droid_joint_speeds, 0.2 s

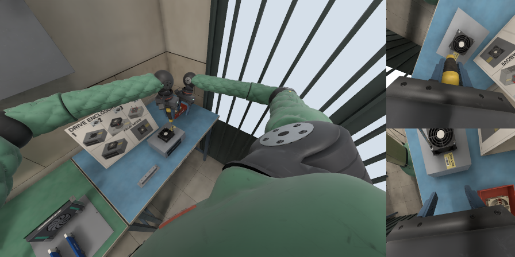R joints 38 64 -46 105 93 -83 -76, 680 -401 164, -11 41 -90, 96 28 1, 66. L joints 83 3 -92 98 82 -88 -141, 609 -271 257, -1 0 -100, 84 55 0, 29. Torso joints 871. Base. Head -38 50. Camera 126 -56 765, 50 -39 -77, -62 -79 0

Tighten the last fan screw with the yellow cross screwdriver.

[0.00, 0.00, 0.00, 0.00, 0.00, 0.00, 0.00, 0.40, -0.01, 0.00, 0.03, 0.01, 0.00, -0.04, 0.48, 1.00, 0.000, 0.000, 0.000, 0.00, 0.00, 0.00]
